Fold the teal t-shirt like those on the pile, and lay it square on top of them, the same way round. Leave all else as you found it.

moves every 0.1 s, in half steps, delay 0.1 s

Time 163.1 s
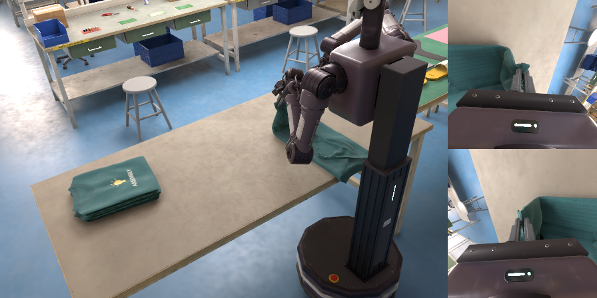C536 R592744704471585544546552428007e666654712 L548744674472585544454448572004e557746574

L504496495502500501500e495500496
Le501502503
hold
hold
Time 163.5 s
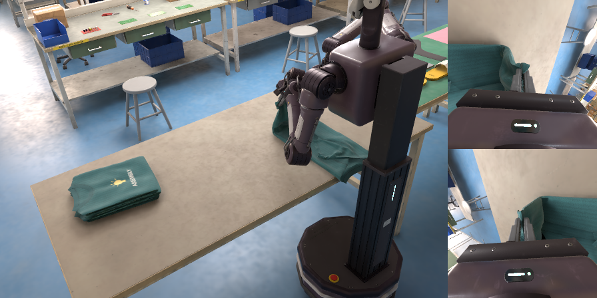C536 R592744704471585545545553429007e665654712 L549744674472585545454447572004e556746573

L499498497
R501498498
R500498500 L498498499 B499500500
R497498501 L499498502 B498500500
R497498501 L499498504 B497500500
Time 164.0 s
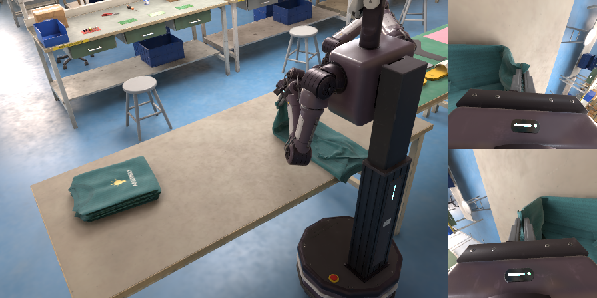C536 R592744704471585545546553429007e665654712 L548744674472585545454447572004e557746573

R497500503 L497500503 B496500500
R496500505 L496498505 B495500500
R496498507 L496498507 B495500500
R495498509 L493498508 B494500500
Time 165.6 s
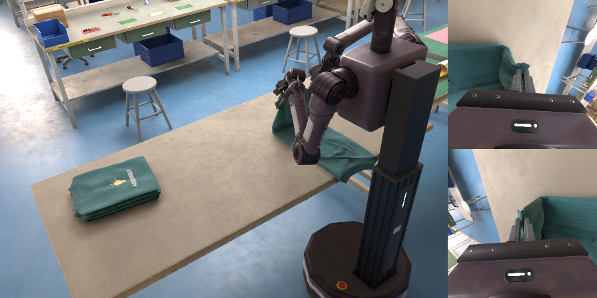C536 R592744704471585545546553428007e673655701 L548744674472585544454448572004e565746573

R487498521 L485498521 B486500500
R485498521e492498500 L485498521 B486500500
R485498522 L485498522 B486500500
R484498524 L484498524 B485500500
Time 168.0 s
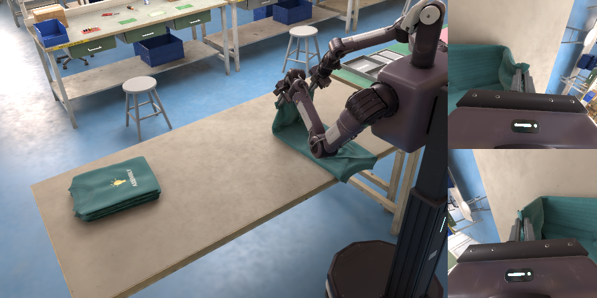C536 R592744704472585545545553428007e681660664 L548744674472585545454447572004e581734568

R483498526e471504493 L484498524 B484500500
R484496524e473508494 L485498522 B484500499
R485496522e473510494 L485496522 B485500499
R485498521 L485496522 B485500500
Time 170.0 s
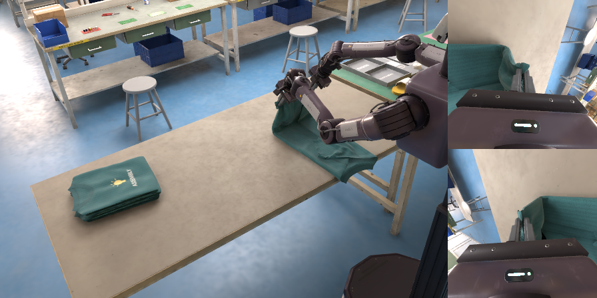C536 R591744705472585545545553428007e672669631 L548744674472585545454447572004e589714563

R499496504 L496496505 B495500500
R499498502 L497496501 B496500500
R500498500 L497498501 B497500500
R502498501 L497498501 B498500500
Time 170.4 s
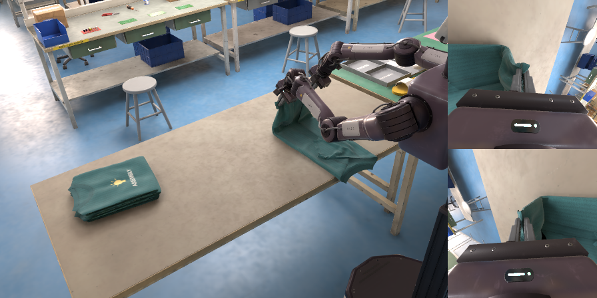C536 R591744704472585545545553428007e671670628 L548744674472585545454447572004e589713563

L500498500 B498500500
hold
hold
L503496497
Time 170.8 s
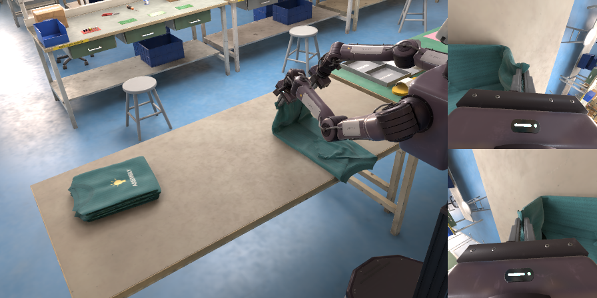C536 R591744704472585545545553428007e670671627 L548744674472585545454447572004e590712563

hold
hold
hold
hold
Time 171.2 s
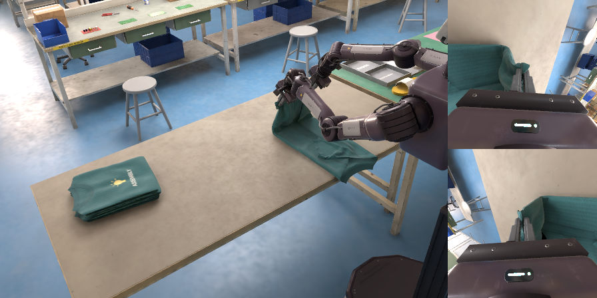C536 R591744704472585545545553428007e670671627 L548744674472585545454447572004e590712563

hold
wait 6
R511490485 L507488485
R517480474 L512478474
R526464462 L522464463
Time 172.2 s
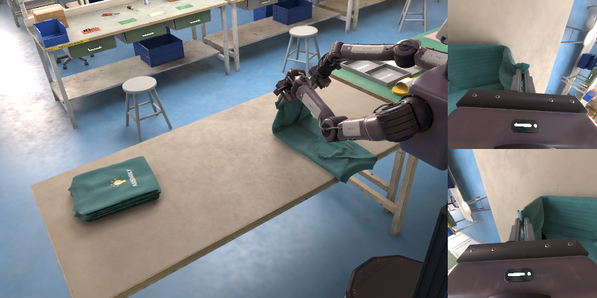C536 R592743704472585545545553428007e672669628 L549743673472585545454447572004e590713562

R532454451500498500500 L529454454499498502500
R537446442 L533446447
R540444437 L537444442
R542444433 L540444437
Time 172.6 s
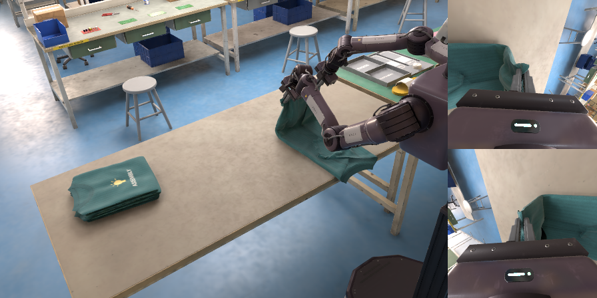C536 R598734694471584545546553429007e686660635 L554734664471585545454447571004e592720557

R543450428e553462506 L542450431
R547462422 L546460426499500497500
R550474419497500497500 L549474423497500497500
R550494419495500496500 L548494425494500498500
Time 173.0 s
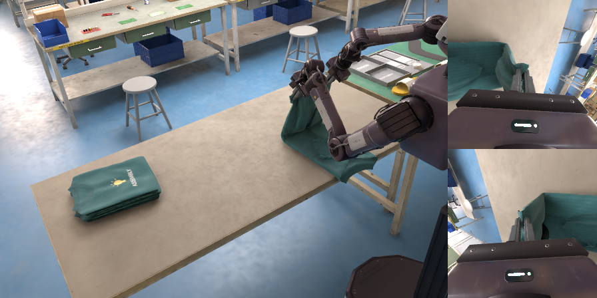C536 R609723677471584545546553429007e703650637 L565723648472585545454447571004e599730550

R549516423495500496500 L546514426494500498500
R545538428495502496500e522508505 L543536429495500496500
R543552429495502496500e517512505 L540552433495500496500
R540558433495500496500e513518506 L538560437495500496500
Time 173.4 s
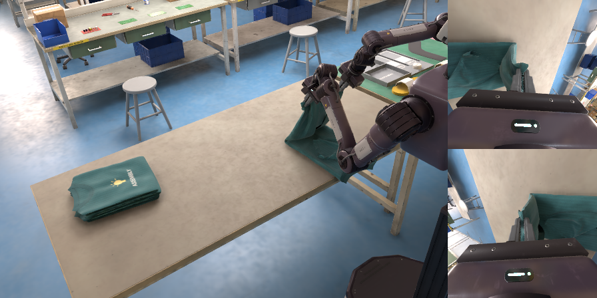C536 R619728661473586542546550427007e710651638 L574728632473587542453450573004e605738539

R539562435495500496500 L538562438
R538566437495500496500 L537564440496500499500
R538568437 L537568440494502498500
R538566438496500499500 L535568442495500496500
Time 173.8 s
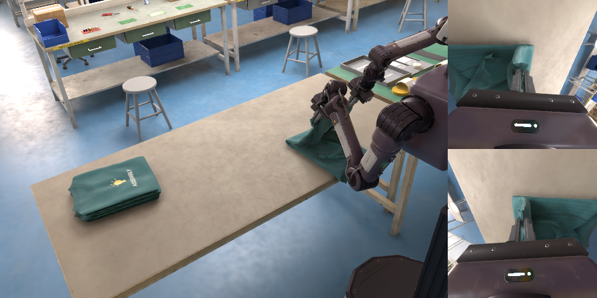C536 R627740649475588540547547425007e711655640 L582740621474588540452453574004e608744527

R538566438495500496500 L535566442497500497500
R535562442495500496500e492526504 L534562444497500497500
R532556445e489524503 L531558449495500496500
R527548454497500497500e493522502 L526548456495500496500
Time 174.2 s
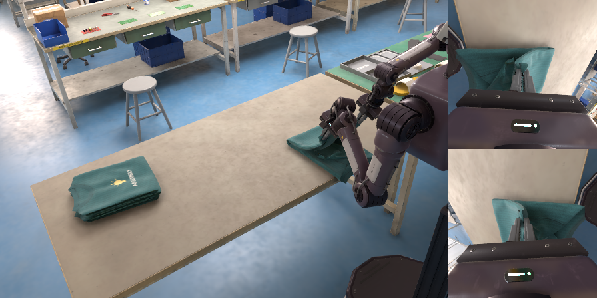C536 R635755636477590537548544424007e711662641 L589755609476590537452456576004e610747509

R523540461495500496500 L524540463
R517530472 L517530472498500499500
R512518481 L510520480
R507508490 L505508491
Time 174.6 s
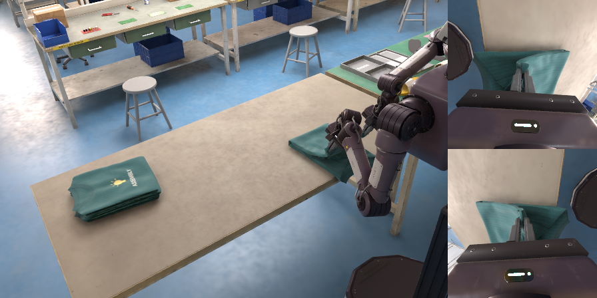C536 R640764628478591535549541423007e709667641 L594764601477591535451459577004e608746497

hold
hold
hold
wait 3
R505496489501500503500 L505496489502500501500
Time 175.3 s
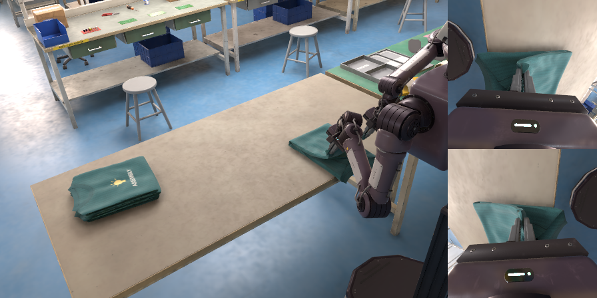C536 R640765627478591535549541423007e709667641 L595765600478591534451459577004e608746496

R512492481503500503500 L512492481504500501500
R517492472504500501500 L517492474503500503500
R518494468506500502500 L518496470503500503500
R518502468505500504500 L517502472505500504500
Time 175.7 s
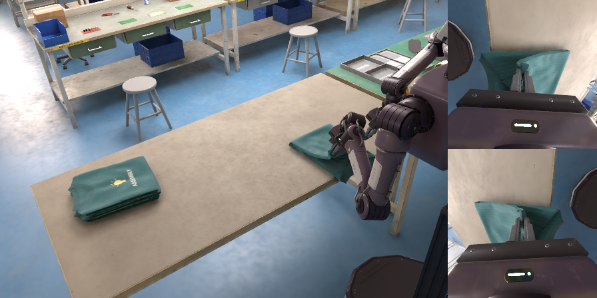C536 R643764623477590537548543424007e708668641 L597764596476590536452456576004e603744490

R518510470507500504500 L517510474507500504500
R516524476509500505500 L515522478511500505500
R513534479510500507500e470526495 L516532482511502505500
R510538482510500507500 L512536487511502505500
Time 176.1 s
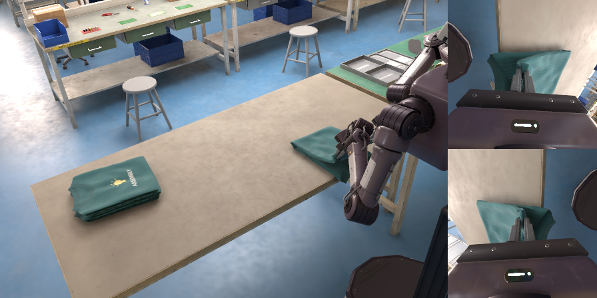C536 R646766617474587541547549426007e704671641 L601766591473587541453451573004e590738484

R508534488509500505500 L511536491510502503500
R507534490509500505500 L507536492508500502500
R507532492507500504500 L507534490507500504500
R507530492507500504500 L505532491507500504500
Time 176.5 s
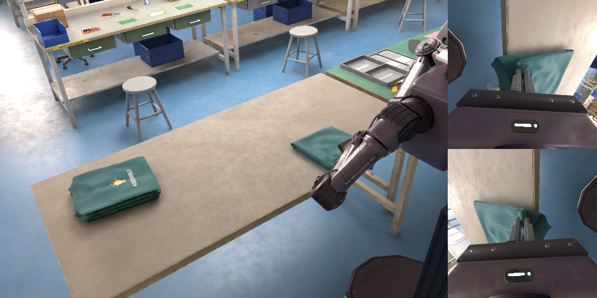C536 R648775615470583547544556430007e698678640 L602775589470583547455444570004e565722491

R506524495505500504500 L504528493505500504500
R503518497505500504500 L504522493503500503500
R503510499 L502512494
hold
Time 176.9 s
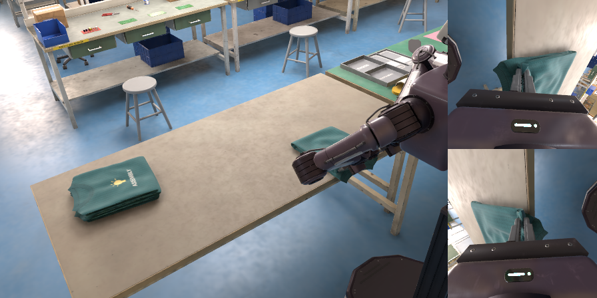C536 R648781614468580551543560433007e696684638 L602781588468580551457440567004e553708506

L501502496
hold
hold
hold
hold
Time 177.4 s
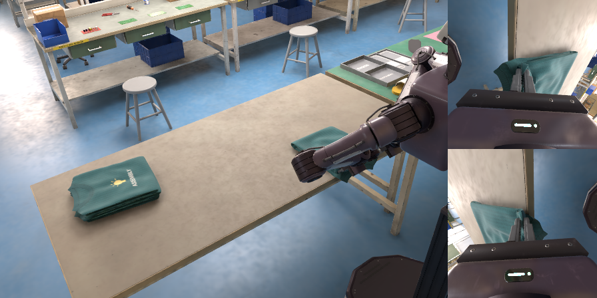C536 R648781614468580551543560433007e696684638 L602781588468580551457440567004e554709506

L503500497
hold
L503500499
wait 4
R501498498497500497515 L504498499498500499518
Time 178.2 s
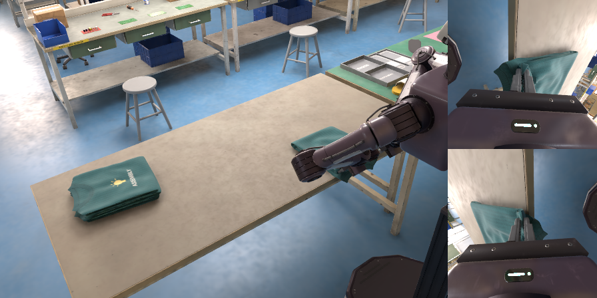C536 R648781614468580551543560433007e696684638 L603781588468580551457440567004e554708506

R500498500493500496500 L506498502495500496500
R500500500491500495500e505470506 L509498505492502493500
R501500498490500493500 L502500501490500493500
R501498498488500492500 L498500499489500495500
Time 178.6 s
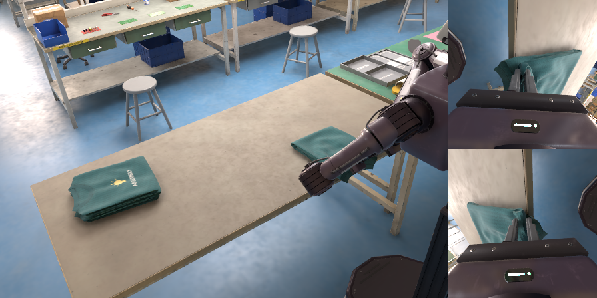C536 R648781614470583547545555430022e697681639 L604781589471584547455445571016e559716498

R501500498488500492500 L498500499489500495500
R502500501486500491500 L499498502488500492500
R503502499482500490500e520480504 L498500499482498490500
R503502497479500487500 L497504495478498489500
